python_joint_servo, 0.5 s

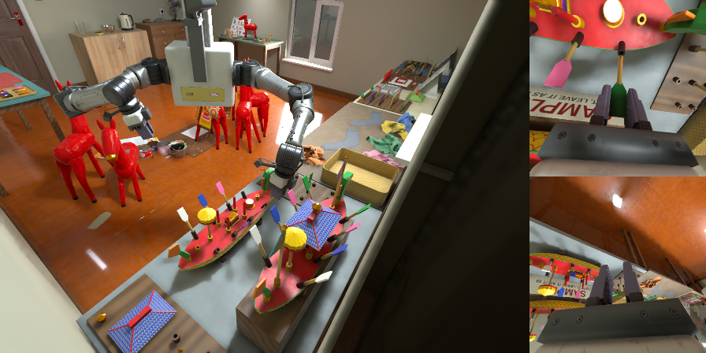R joints 80 42 -65 108 -79 100 150, 473 -157 1080, -13 24 -96, -99 -14 10, 20. L joints 91 37 -106 59 107 -80 70, 652 329 936, -9 -11 -99, -77 64 0, 23. Torso joints 322. Base. Camera 1337 208 1552, -78 8 -62, 6 100 4
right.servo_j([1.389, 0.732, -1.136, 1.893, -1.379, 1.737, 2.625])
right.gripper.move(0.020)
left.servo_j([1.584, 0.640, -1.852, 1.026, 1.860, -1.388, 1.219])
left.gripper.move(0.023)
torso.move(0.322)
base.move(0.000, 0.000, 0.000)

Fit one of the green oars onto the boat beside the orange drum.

right.servo_j([1.389, 0.732, -1.136, 1.893, -1.378, 1.737, 2.626])
left.servo_j([1.581, 0.642, -1.851, 1.032, 1.858, -1.385, 1.223])
left.gripper.move(0.001)
